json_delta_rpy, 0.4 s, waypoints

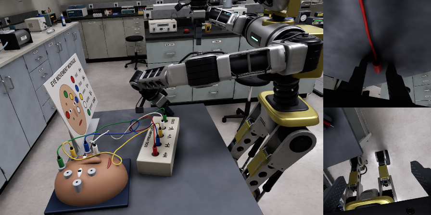R 315 -130 278, 0 0 -100, 0 -100 0, 110. L 446 48 16, -47 -33 -82, 57 -82 0, 32. Base. Camera 407 880 487, 7 -88 -48, -100 -5 -5

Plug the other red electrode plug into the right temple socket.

{"right": {"position": {"x": 0.2, "y": -0.1, "z": -0.2}}, "left": {"position": {"x": 0.0, "y": 0.0, "z": -1.0}, "grip": 0.00}}
